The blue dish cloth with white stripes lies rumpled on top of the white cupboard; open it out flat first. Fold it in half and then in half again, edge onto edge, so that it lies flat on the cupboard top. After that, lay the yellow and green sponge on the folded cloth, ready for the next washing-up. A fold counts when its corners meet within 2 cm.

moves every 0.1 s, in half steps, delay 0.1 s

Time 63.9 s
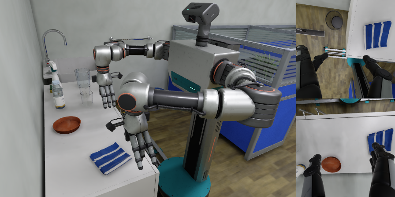C527 R449615469500600500549500413126t500425645i523574647m500574647r477574646e445571554 L495616380500600500450500587091t500556645i523402633m500447647r477398629e574558361

L498500501 B497464552
B495459559
B493454565
B491450570
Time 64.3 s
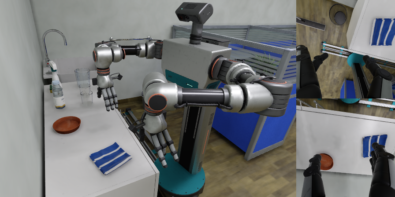C527 R452615462500600501563500423126t500425645i523574647m500574647r477574646e434571546 L512616382500600500436500577091t500556645i523402633m500447647r477398629e592558375

B487448574
B483447577
B480447578
B476449577
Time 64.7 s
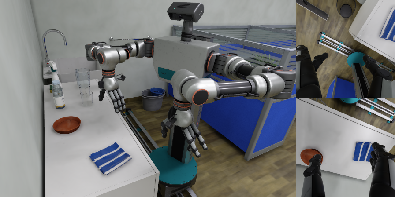C527 R462615457500600501581500442126t500425645i523574647m500574647r477574646e421571531 L540616395500600500418500558091t500556645i523402633m500447647r477398629e622558413

B474452575
B474456572
B473461567
B473466562
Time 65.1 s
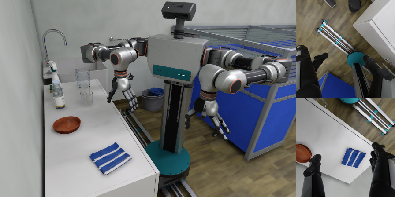C527 R474615457500600500591500459126t500425645i523574647m500574647r477574646e420571523 L564615412500600500409500541091t500556645i523402633m500447647r477398629e638558441

B475471555
B478476547
B481482539
B485487530
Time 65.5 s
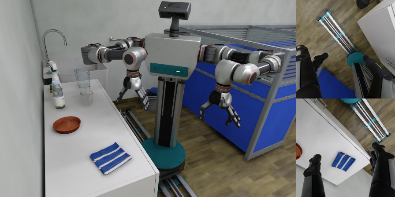C527 R487615460500600500597500475126t500425645i523574647m500574647r477574646e422571515 L583615430500600500403500525091t500556645i523402633m500447647r477398629e651558473

B491492519
B496497509
hold
hold
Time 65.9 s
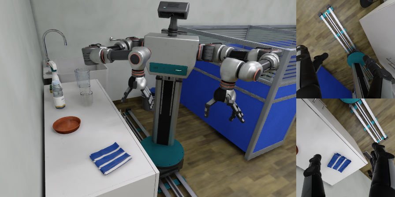C527 R492615461500600500598500480126t500425645i523574647m500574647r477574646e425571513 L589615436500600500402500520091t500556645i523402633m500447647r477398629e656558485

hold
hold
R471498521499510498500t500501500i500499500m500499500r500498500
R438498537501522497500t500506500i500493500m500493500r500493500
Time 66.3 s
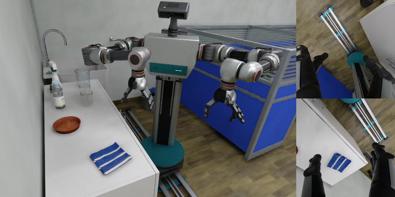C527 R491615461500600500598500479126t500425645i523574647m500574647r477574646e425571513 L589616436500600500402500520091t500556645i523402633m500447647r477398629e656558485

R418500547500530496500t500512500i500488500m500488500r500488500
R411500554500532496500i500489500m500489500r500488500
R409498555501534494500t500509499i500489499m500490499r500489499
R411496554502534496500t500507500i500489500m500490500r500489500
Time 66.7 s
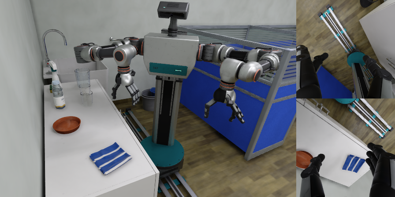C527 R473615473503600499590497457109t500435646i523562647m500562647r477561647e409573526 L588615436500600500402500520091t500556645i523402633m500447647r477398629e656558485

R409498555501534497500t500506500i500489500m500489500r500488500
R408500556501534497500t500506500i500495500m500490500r500494500e440494600
R408498556501532494500t500507499i500495500m500496500r500495500e452488599
R409498555501532494500t500508499i500496500m500497500
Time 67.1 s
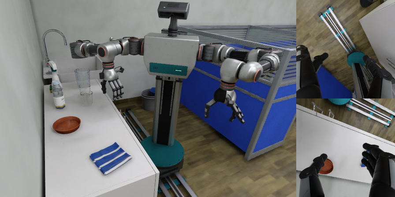C527 R450615486507600497573493432089t500443646i523551647m500550647r477550647e392572553 L589616436500600500402500520091t500556645i523402633m500447647r477398629e656558485

R409498555502534496500t500499500i500499500m500499500
R409498555501534497500t500502500i500497500m500496500r500496500
R412498558500534496500t500502500i500499500m500499500r500499500
R418498564500534496500r500499500
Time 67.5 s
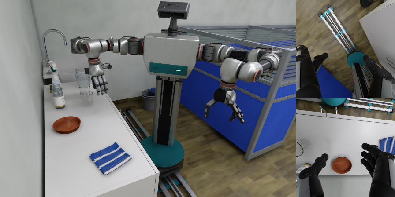C527 R432614497509599495556491417085t500445645i523549647m500548647r477548646e386572571 L589616436500600500402500520091t500556645i523402633m500447647r477398629e656558485

R423498573501534497500t500508500i500496500m500497500r500497500
R429498578502534496500t500502500i500499500m500500499r500501500
R437496583501534494500t500505500i500497500m500498500r500498500
R443496589500534496500t500501500i500502500m500502500r500502500
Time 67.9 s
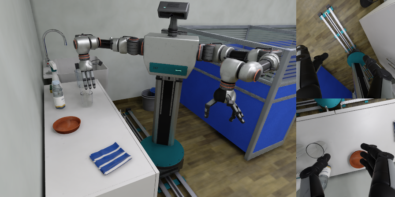C527 R415614514511599493531489406079t500450645i523546647m500546647r477546647e385570597 L589615436500600500402500520091t500556645i523402633m500447647r477398629e656558485

R445498592501534497500
R447498593502534496500t500499500i500502500e533496607
R450496593501534494500
R450496593500532496500
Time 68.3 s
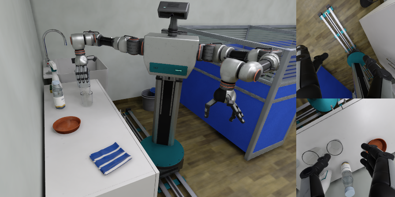C527 R403613535512599489505489401079t500451645i523548647m500548647r477548647e391568623 L589615436500600500402500520091t500556645i523402633m500447647r477398629e656558485

R447498593501532497500
R447498593502534496500e554502584
R449496592501534494500
R451498590502532496500
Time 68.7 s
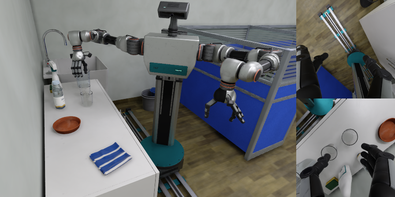C527 R392612555512598486479488403080t500450645i523548647m500548647r477548647e403567644 L589616436500600500402500520091t500556645i523402633m500447647r477398629e656558485

R453498582501534497500
R454498577501534497500e546500547
R450500574502532496500e537506536
R446502572500532496500
